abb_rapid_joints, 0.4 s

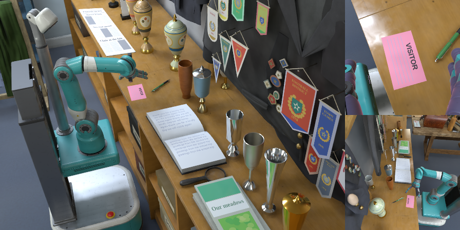R joints 15 -15 112 13 100 -36, 320 92 895, 21 65 -73, 96 -27 4, 106, tips 0 -63 122, 10 62 123, -10 62 123. Torso joints 250. Camera 66 -1652 2079, 19 75 -63, 96 -28 -5
MoveAbsJ [14.8,-15.1,111.6,12.9,99.7,-36.1], vmax, fine, tool0;
g_MoveTo 105.9;
Set_thumb [0.0,-63.5,122.3];
Set_index [9.7,62.4,123.3];
Set_middle [-9.7,62.4,123.3];
Set_torso [250.0];

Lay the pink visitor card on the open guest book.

MoveAbsJ [-5.7,-22.6,112.8,0.1,81.0,-3.1], vmax, fine, tool0;
Set_thumb [0.0,-63.4,122.3];
